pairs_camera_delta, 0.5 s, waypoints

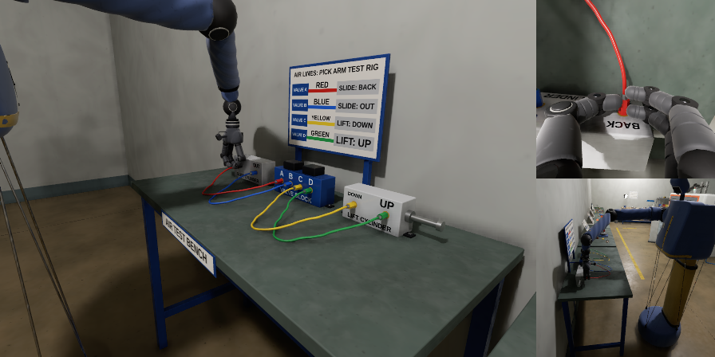R -153 -49 1324, 0 97 25, -63 -20 75, 4, tips 0 -16 159, 15 8 161, -15 12 160. Base. Camera 336, 0 -97 -25

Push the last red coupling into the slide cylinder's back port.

position x=+6 y=-1 z=+4 rotation rx=+0.0 ry=+0.4 rz=+0.3 grip=-4 thumb thumb_x=+0 thumb_y=+20 thumb_z=-13 index index_x=+0 index_y=-17 index_z=-11 middle middle_x=+0 middle_y=-17 middle_z=-10 | base forward=+0 left=+1 turn_left=+0.0
